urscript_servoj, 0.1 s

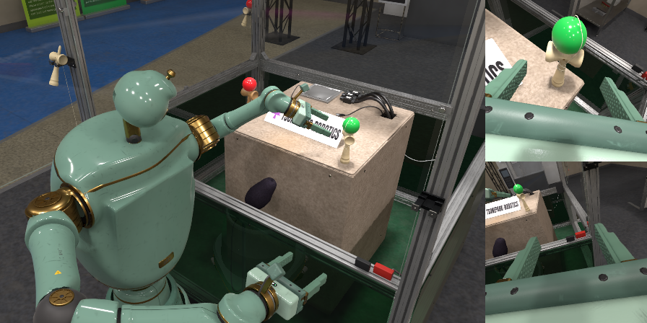R joints 107 34 -102 82 -7 41 -103, 595 4 1117, 11 98 -14, 99 -11 0, 77. L joints -39 39 85 125 -138 73 -10, 291 668 1077, 77 48 -43, 52 -85 -1, 105. Torso joints 277. Camera 881 -579 1798, -51 66 -54, 79 61 0
servoj([1.8656, 0.5910, -1.7864, 1.4374, -0.1214, 0.7224, -1.7943]) # right
rq_move(76) # right
servoj([-0.6797, 0.6867, 1.4901, 2.1739, -2.4105, 1.2756, -0.1698]) # left
rq_move(12) # left
set_torso([0.277])

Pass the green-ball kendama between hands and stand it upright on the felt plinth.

halt
